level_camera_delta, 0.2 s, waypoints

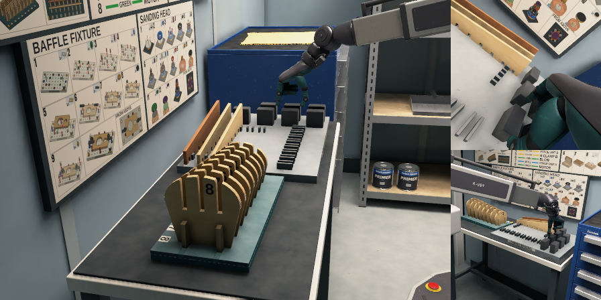R 192 418 1487, 0 100 0, -97 0 26, 38, tips 15 8 122, 16 87 123, 6 36 87, -8 31 78, -18 33 71. Base. Camera 518, -1 36 93, 100 4 0

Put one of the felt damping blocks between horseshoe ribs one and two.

R501510499500500500499t500500500i500500500m500500500r500500499l500500500 B500500500
